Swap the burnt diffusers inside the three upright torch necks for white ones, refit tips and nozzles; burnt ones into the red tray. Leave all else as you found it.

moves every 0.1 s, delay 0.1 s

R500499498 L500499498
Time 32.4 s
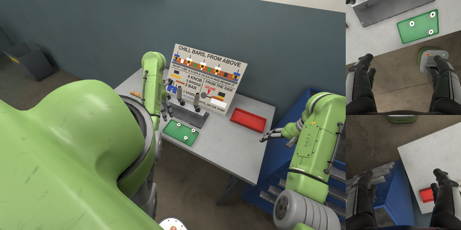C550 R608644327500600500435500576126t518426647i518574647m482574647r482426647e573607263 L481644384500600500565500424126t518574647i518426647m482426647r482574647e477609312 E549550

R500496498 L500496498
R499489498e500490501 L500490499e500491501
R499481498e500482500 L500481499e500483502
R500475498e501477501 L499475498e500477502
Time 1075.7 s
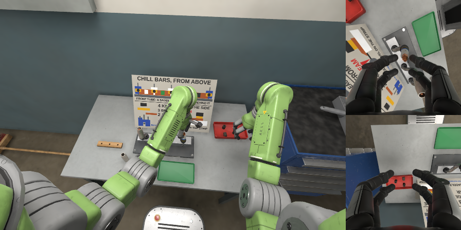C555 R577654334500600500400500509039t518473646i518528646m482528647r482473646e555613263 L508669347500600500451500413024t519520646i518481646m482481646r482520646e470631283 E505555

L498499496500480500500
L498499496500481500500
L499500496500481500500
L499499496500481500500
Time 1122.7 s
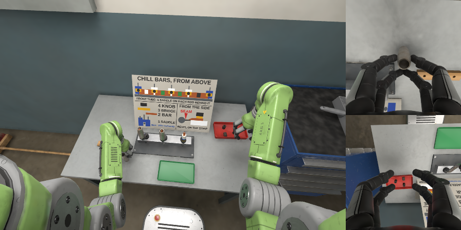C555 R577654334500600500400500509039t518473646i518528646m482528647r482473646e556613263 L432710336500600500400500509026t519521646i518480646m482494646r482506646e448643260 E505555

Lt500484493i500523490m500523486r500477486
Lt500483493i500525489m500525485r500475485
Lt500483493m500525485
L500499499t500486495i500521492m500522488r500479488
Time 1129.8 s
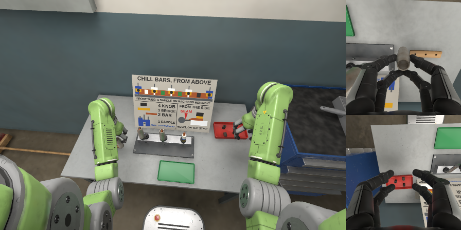C555 R577654334500600500400500509039t518473646i518528646m482528647r482473646e556613263 L430682346500600501400500509023t519519647i518480646m482495646r482505645e445639271 E505555

L509465509
L512464508
L516464507
L521466505
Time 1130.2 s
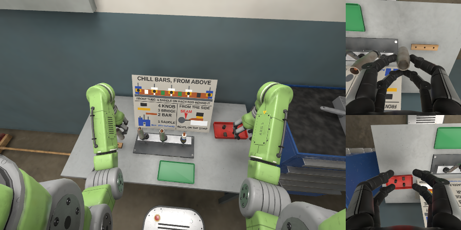C555 R577654334500600500400500509039t518473646i518528646m482528647r482473646e556613263 L434667350499600501400499509023t519519647i518480646m482495646r482505645e445633277 E505555

L525469503
L529471502
L531473501
L533475500
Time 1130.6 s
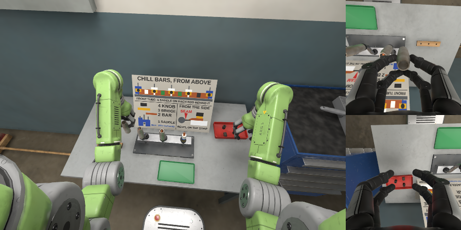C555 R577654334500600500400500509039t518473646i518528646m482528647r482473646e555613263 L446654352499600500400499509023t519519647i518480646m482495646r482505645e448621280 E505555

L536479500
L538483499
L539487497
L539489497
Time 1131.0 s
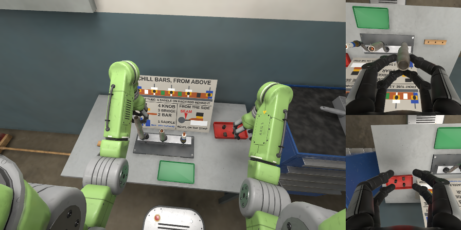C555 R577654334500600500400500509039t518473646i518528646m482528647r482473646e555613263 L462646352499600500400499509023t519519646i518480646m482495646r482505645e453612280 E505555

L538492496
L538494496
L537496496
L535497497
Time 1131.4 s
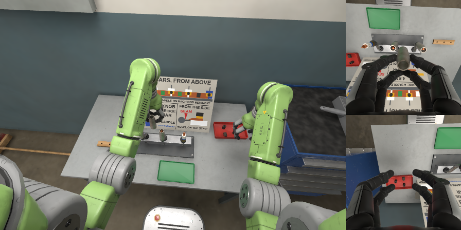C555 R577654334500600500400500509039t518473646i518528646m482528647r482473646e555613263 L479643351499600500400499509023t519519646i518480646m482495646r482505645e458609281 E505555

L533499496
L532500496
L531502497
L529502497
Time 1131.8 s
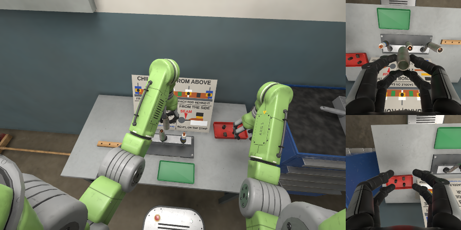C555 R577654334500600500400500509039t518473646i518528646m482528647r482473646e555613263 L493643350499600500400499509023t519519646i518480646m482495646r482505645e464608283 E505555

L527503497
L525504496500500499500
L523505497
L520506497
